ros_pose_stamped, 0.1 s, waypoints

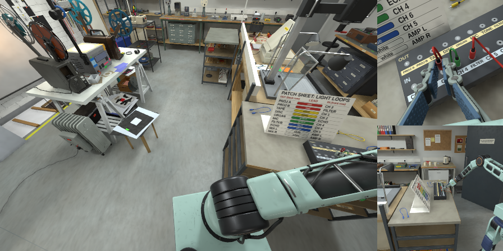R 181 -753 961, 61 -45 -65, -59 -81 0, 10. Base. Camera -4 123 1588, 64 -10 -76, -16 -99 0
pose: {position: {x: 0.1809, y: -0.7529, z: 0.9605}, orientation: {x: 0.863, y: -0.282, z: 0.399, w: 0.131}}
gripper: {position: 0.0105}
base: {forward: 0.0000, left: 0.0000, turn_left: 0.000}

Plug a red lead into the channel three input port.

pose: {position: {x: 0.1801, y: -0.7529, z: 0.9593}, orientation: {x: 0.861, y: -0.286, z: 0.399, w: 0.134}}
gripper: {position: 0.0000}
base: {forward: 0.0003, left: -0.0005, turn_left: 0.000}
